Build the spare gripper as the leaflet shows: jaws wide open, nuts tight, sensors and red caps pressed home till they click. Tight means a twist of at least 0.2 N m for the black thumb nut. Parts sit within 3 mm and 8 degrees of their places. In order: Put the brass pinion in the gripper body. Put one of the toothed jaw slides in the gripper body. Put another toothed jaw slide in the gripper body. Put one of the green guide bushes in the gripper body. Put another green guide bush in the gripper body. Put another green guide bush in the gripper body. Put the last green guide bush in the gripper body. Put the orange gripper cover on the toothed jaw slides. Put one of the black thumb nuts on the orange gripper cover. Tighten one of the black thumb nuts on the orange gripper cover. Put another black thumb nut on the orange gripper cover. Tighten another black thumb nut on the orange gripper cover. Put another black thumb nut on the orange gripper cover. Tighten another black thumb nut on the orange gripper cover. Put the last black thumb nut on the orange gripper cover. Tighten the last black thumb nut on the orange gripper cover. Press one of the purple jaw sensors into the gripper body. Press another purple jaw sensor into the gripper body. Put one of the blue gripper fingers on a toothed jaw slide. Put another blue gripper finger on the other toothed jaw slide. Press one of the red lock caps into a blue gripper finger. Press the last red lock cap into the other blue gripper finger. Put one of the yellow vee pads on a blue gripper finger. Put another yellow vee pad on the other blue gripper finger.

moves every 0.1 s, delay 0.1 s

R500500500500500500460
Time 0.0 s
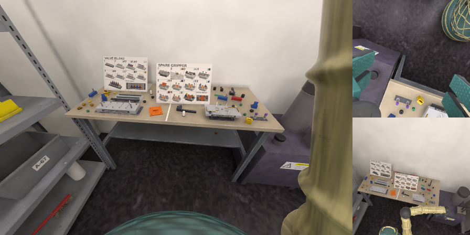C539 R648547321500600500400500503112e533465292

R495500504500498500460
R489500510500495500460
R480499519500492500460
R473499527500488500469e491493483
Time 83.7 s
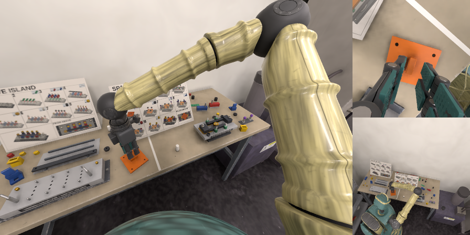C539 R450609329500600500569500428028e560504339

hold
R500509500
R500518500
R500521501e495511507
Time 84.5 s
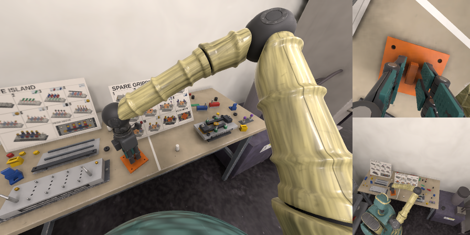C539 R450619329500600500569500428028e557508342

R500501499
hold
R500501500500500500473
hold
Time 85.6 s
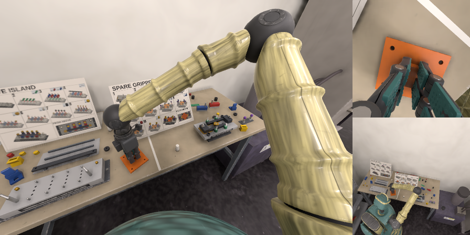C539 R451620329500600500569500428014e557509342

R500478500
R503465501e516489493
R509459504500501500500e525489492
R523465510499502500500
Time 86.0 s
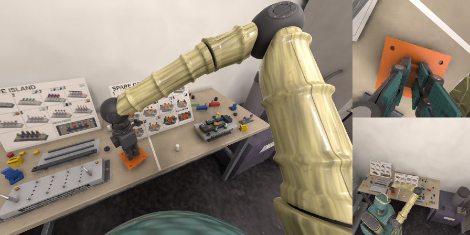C539 R451611329500600501569500428014e561505340

R536476515499504500500
R544487519500505500500e549499490
R545493520500504500500e548503491
R546495521500504499500e548505490
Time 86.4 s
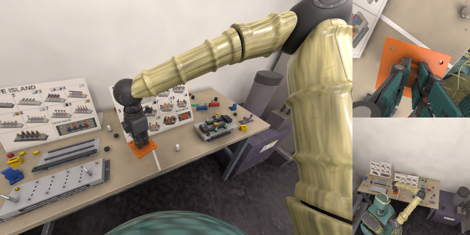C539 R465600335499600500565501424014e579503335

R547496521500505499500e547505487
R547496520500505499500e546506485
R548496520500505499500e545507484
R547496520500505499500e544508483
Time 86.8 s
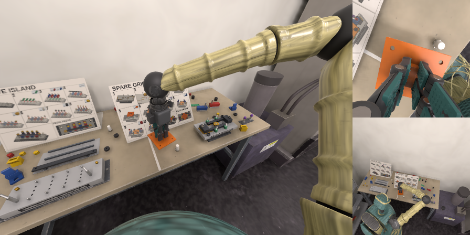C539 R486598343499600500560500420014e600505329

R546496521500504499500e541509483
R547496521501504499500e540510481
R547495521501505499500e539511480
R547495520500505499500
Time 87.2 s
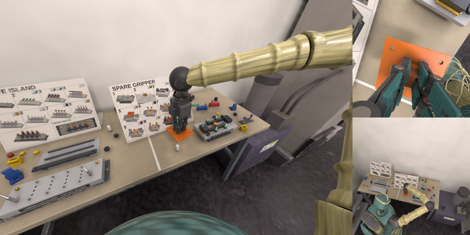C539 R507597352499600500554500416014e619510321

R546496521500505500500
R546496521500505499500e533513480
R547496520500505499500
R547496520500505499500
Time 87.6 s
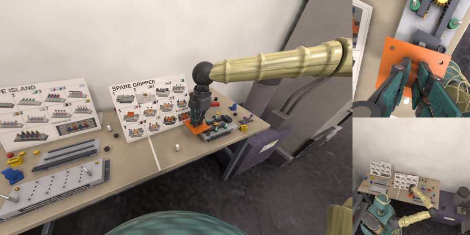C539 R528595360499600500548500412014e635516311

R546495521501504499500e526513480
R544495520501504499500e524514482
R541497518500504499500
R528504513500503499500
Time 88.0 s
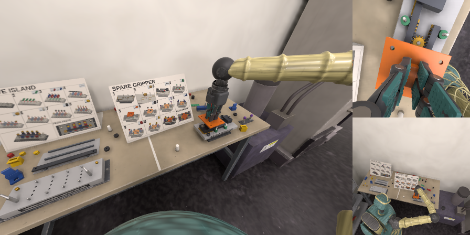C539 R548594369499600500542500409014e647522302

R514510507
R504509503
R501504501
hold
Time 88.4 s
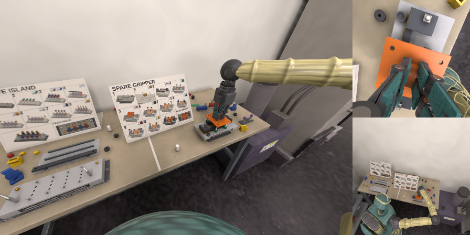C539 R557597372500600500539500408014e651525299

hold
hold
R498504500
R498508500501501500500
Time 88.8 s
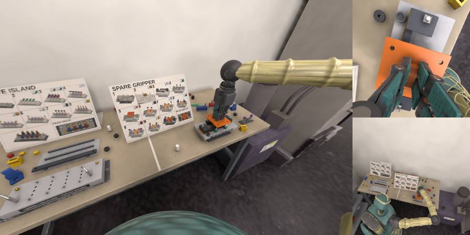C539 R557597372500600500539500408014e651525299

R499512500
R500513499500500500500
R499511500e501507503
R499507500
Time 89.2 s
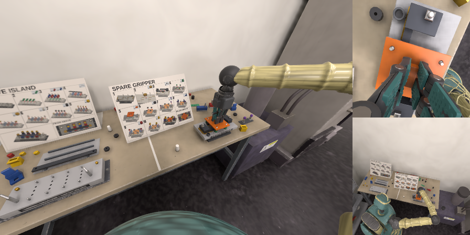C539 R556603372500600500539500408014e651526300

R500503500
hold
hold
R499500500500500500510
R499500500500500500507
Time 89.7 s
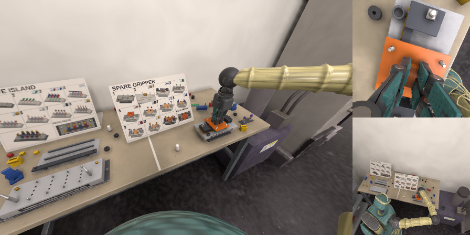C539 R557604372500600500539500408014e651527301

hold
hold
hold
hold
R500489500
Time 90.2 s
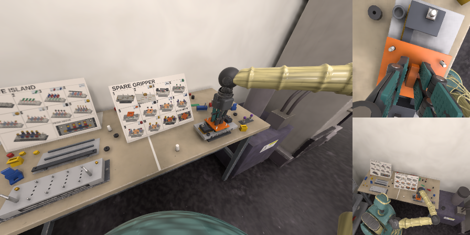C539 R556604372500600500539500408021e651527301

R501479502500496500500
R503482512500481500500
R505493523500466500514e498509510
R507501530500459500500e497514514
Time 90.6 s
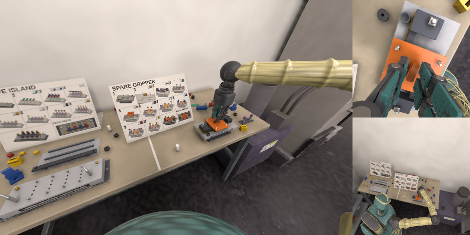C539 R557598375500600500550500414021e651526301

R507505530500457500500e496512514
R506505528501457500500e496513514
R506506528501457500500e496514514
R507508529501457500500e495513514
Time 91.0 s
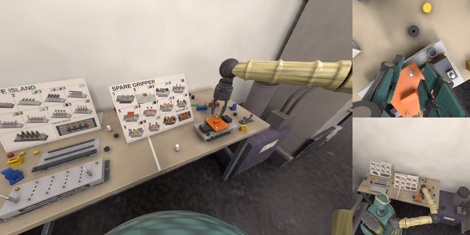C539 R560599388500600500592500461035e649532307

R507508528501458499500e493511514
R506506524501464499500e494510512
R504504519501472500500
R502502510500484500500
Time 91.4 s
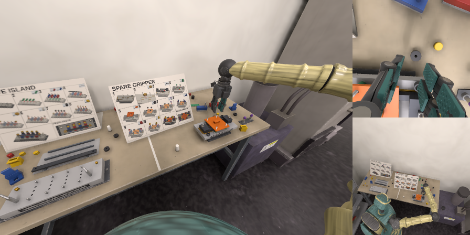C539 R564602399500600500598500521035e646537313

R500500503
R499499500501499500500
hold
hold
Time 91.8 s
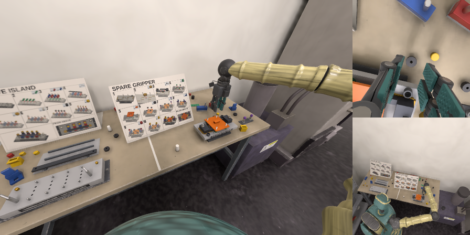C539 R565603402500600500593500536035e646538314

hold
R500508500
R500517500500499500500
R500526500500498500500
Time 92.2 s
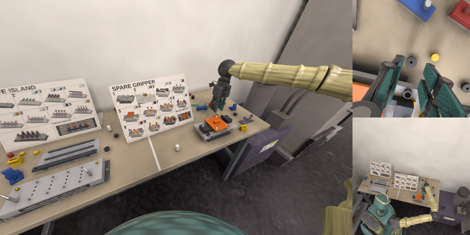C539 R565604402500600500593500536035e646538314

R500530499e502514504
R500527499500499500500
R500520500
R500513500
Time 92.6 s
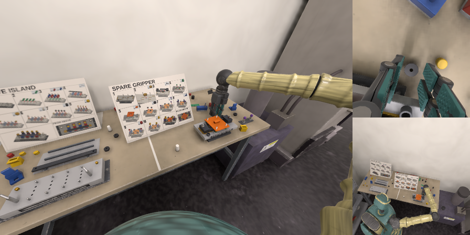C539 R565616402500600500593500538035e646543316

R499508500
R499504500
hold
R500500499
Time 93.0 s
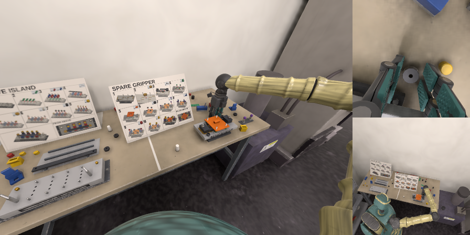C539 R565620402500600500593500538035e646544316

R500500499500500500465
hold
hold
R499499500
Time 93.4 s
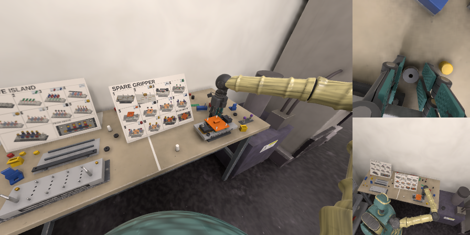C539 R565621402500600500593500538023e646544316

hold
hold
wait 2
R500489500
R500476500e500493497
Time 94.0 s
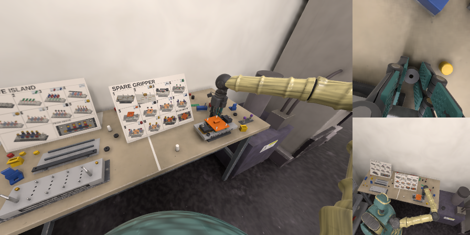C539 R565621402500600500593500538021e646544316

R499462499e500489495
R498454496500499500500e499484494
R496453488500495500500e501483491
R494458478500490499500e504485488
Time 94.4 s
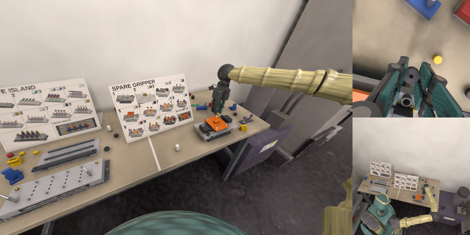C539 R565606402499600500592500538021e646539314

R491472467500486499500e508491486
R489488461499483500500
R492504470499487500500
R496513484499493500500
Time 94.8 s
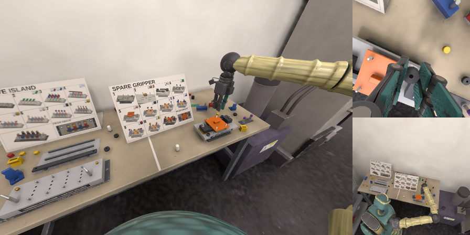C539 R561593389500600501583499556021e650535308

R498512494
hold
R500501500
hold
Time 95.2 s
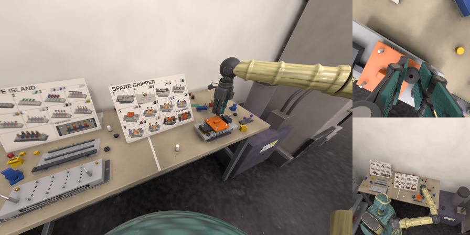C539 R560597384500600500579500561021e651536307

hold
hold
hold
R499504499
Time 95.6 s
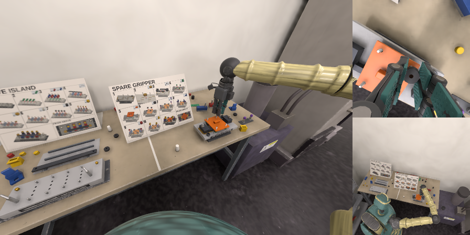C539 R560597384500600500579500561021e651537307

R499508500
R500509500
R500508500
R499506499
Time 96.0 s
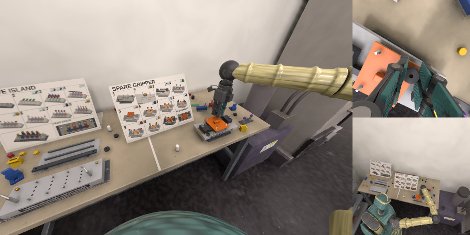C539 R560601384500600500579500561021e651537307

R499505500
R500503500
hold
hold
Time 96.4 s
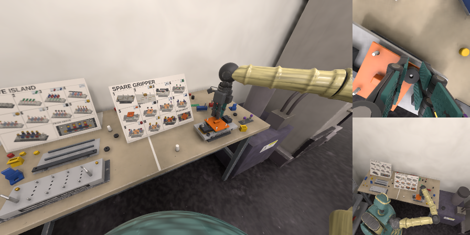C539 R560603384500600500579500561021e652538307

R499500500500511500500e500503501
R499500500500524500500
R500500500500537500500
R500500500500546500500e498491498
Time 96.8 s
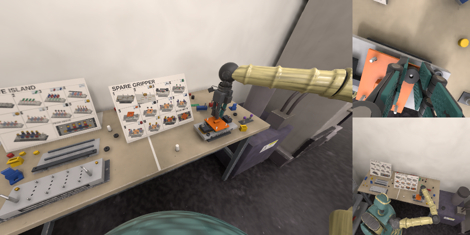C539 R560602384500600500592500539021e651538307

R500500500500549500500
R500500500500550500500e497491498
R500500500500550500500
R500500500500550500500e497491498
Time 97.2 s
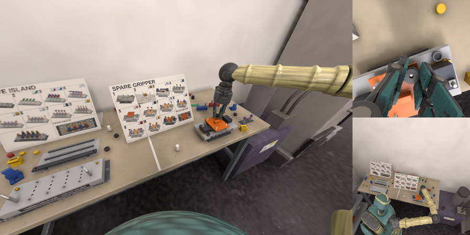C539 R560602384500600500594500466021e650534306

R500500500500550500500
R500500500500550500500e496490498
R500500500500550500500
R500500500500550500500e496489498
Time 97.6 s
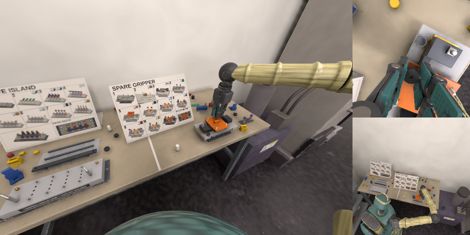C539 R560602384500600500544500410021e649529305

R500500500500551500500
R500500500500551500500e495487497
R500500500500552500500
R500500500500553500500e494487497
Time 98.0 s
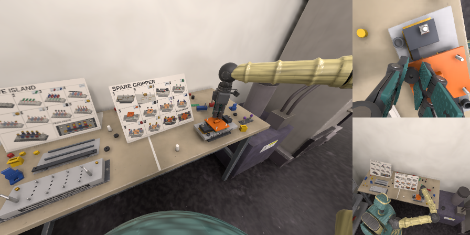C539 R560602384500600500468500405021e647524304

R500500500500553500500
R500500500500552500500e493486497
R500500500500552500500
R500501500500553500500e491484497
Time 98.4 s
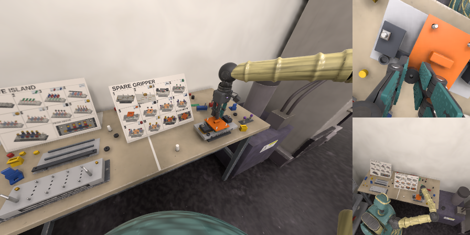C539 R560602385500600500409500458021e644517303

R500501500500553500500
R500501500500552500500e489482496
R499501500500552500500
R499501500500553500500e487481496
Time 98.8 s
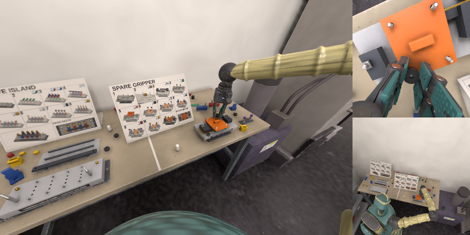C539 R560602385500600500407500536021e639510302

R499501500500553500500
R499501500500553500500e483478496
R499501500500554500500
R499501500500555500500e478476495
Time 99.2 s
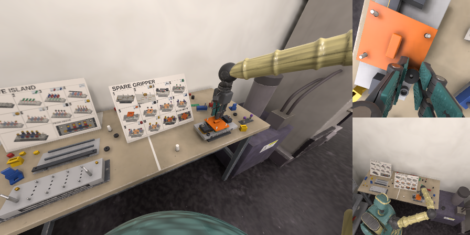C539 R560602385500600500462500593021e632500300

R498501500500555500500
R499501500500555500500e472474496
R499501500500555500500
R499501500500548500500e470476496
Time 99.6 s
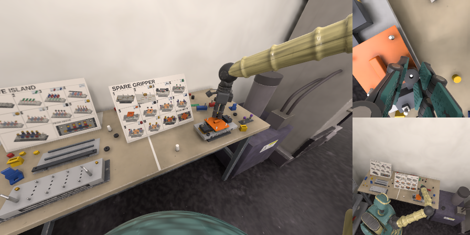C539 R560603385500600500544500590021e621489298

R499501500499535500500e461474496
R499502500499525500500e441466495
R499502500500522499500e429464495
R499502500500521498500e427470497
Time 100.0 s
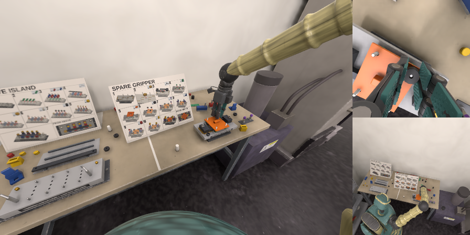C539 R560602385498600500583501556021e603477296

R499502499500522498500e425476498
R499502499499525499500e420482499
R499502499499526498500e416489501
R499502499499527498500e416496503
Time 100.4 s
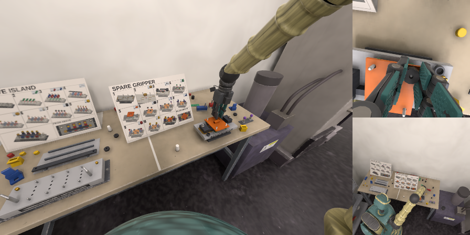C539 R560602384498600500598502522020e573466294

R499502499499527498500e416502504
R499502499499527498500e415509506
R499502500499522498500e426514506
R499502500500512498500
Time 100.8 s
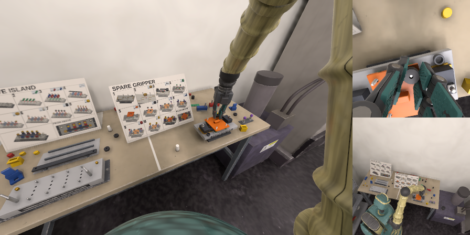C539 R560602384498600500598502481020e540466296

hold
R499502500
hold
R499502500499499500510
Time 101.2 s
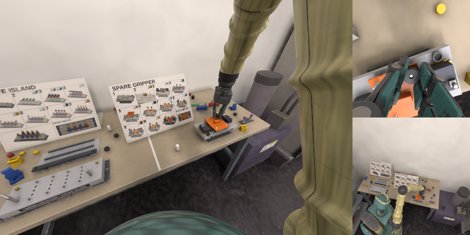C539 R560602385500600501597501474020e529468297

hold
R499501500500499499500
hold
R499496499500498500500
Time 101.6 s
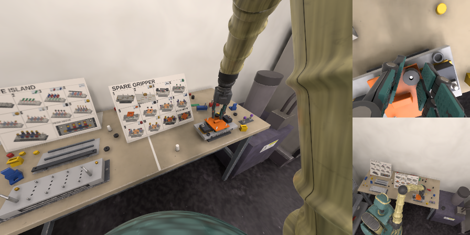C539 R560603385500600500597500475031e529469297

R500490499500495500500
R500487500500484500500
R500492500500464500500
R500498500500449500500
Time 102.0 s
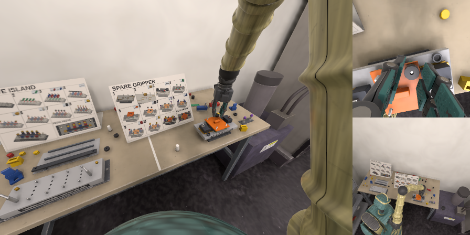C539 R560599384500600500600500494031e531467295

R501500500500443500500e554492497
R500499500500443500500
R499499500500442501500
R499500500500443500500e557503500
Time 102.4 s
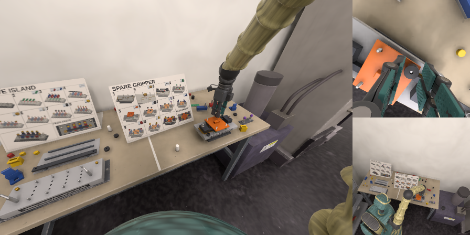C539 R560599384500600500569500572031e552464293

R500500500500443500500
R500500500500443500500
R500500500500443500500e555513502
R499500500499443500500
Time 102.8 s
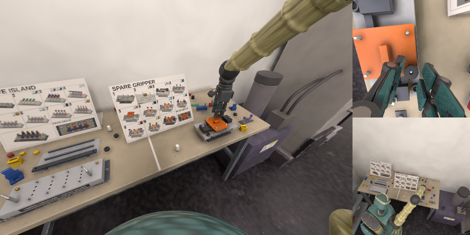C539 R560599384500600500488500599031e576466292

R500500500499443500500e553519504
R500500500500443500500
R500499500500442500500
R500500499500443500500e546526505
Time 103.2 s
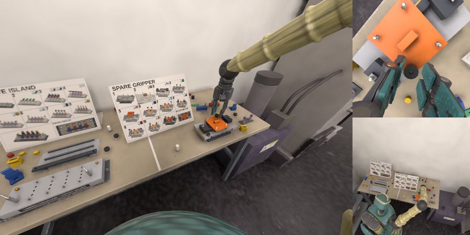C539 R560599384500600500416500554031e599474293

R499500500500443500500
R500500500500443500500e539529506
R499500500500443500500
R499500500500443500500e532529507
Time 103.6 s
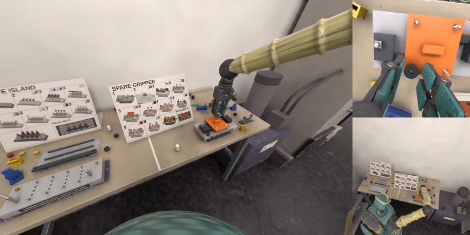C539 R560599384500600500405500469031e618485295

R500500500499444500500
R500501499499445500500e525527506
R499500499500446500500
R499500500500446500500e520524505
